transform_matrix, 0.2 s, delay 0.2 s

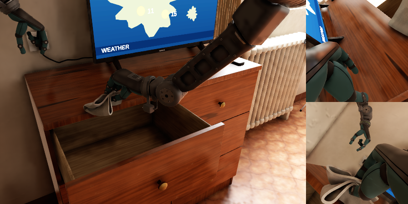R 61 9 933, 41 59 -70, 38 59 71, 1, tips 15 34 125, 16 55 127, 6 44 66, -10 42 59. L 223 280 1033, -9 15 -98, -45 87 18, 28, tips 15 -17 125, 15 -77 126, 6 -43 74, -10 -40 66. Base. Camera -633 -86 1278, 88 -5 -48, -6 -100 0
right matrix: -0.833 0.375 0.406 0.061 0.552 0.593 0.586 0.009 -0.021 0.712 -0.702 0.933; gripper: 0.001; thumb: 0.015 0.034 0.125; index: 0.016 0.055 0.127; middle: 0.006 0.044 0.066; ring: -0.010 0.042 0.059
left matrix: -0.887 -0.453 -0.089 0.223 -0.462 0.874 0.152 0.280 0.009 0.176 -0.984 1.033; gripper: 0.028; thumb: 0.015 -0.017 0.125; index: 0.015 -0.077 0.126; middle: 0.006 -0.043 0.074; ring: -0.010 -0.040 0.066
base: 0.000 0.000 0.000

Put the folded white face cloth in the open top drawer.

right matrix: -0.960 0.200 0.196 0.026 0.279 0.728 0.626 0.021 -0.018 0.655 -0.755 0.943; gripper: 0.000; thumb: 0.018 0.058 0.116; index: 0.021 0.029 0.115; middle: 0.006 0.045 0.065; ring: -0.010 0.043 0.058
left matrix: -0.887 -0.453 -0.090 0.223 -0.462 0.874 0.153 0.280 0.009 0.177 -0.984 1.033; middle: 0.006 -0.043 0.075
